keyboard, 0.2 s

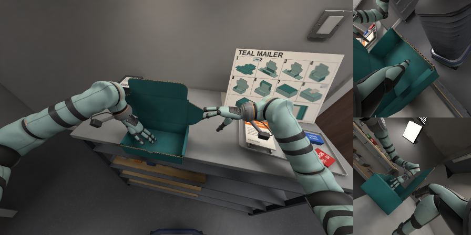R 124 333 296, -56 82 11, -80 -57 15, 81, tips 13 -10 103, 17 88 105, 4 90 105. L -179 404 284, -36 93 6, -93 -36 12, 25, tips 47 -87 63, 22 -121 81, 4 -129 86. Base. Head 0 31. Camera 1269, 0 71 70, 100 0 0

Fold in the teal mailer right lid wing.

R> a2 f1 s11 e1 x1 index 1 2 -1 L> x15
